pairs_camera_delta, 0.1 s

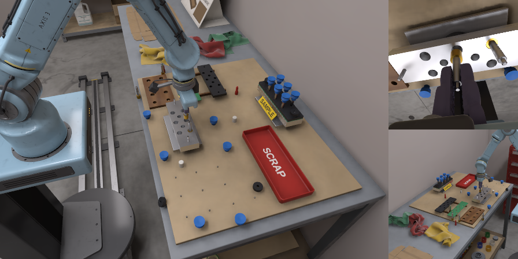R -29 -74 842, 2 68 73, 28 70 -66, 8. Base. Camera 683, -2 -68 -73

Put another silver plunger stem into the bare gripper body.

position x=+0 y=+4 z=+4 rotation rx=-0.1 ry=-0.1 rz=+0.0 grip=-8 | base forward=+0 left=+0 turn_left=+0.0
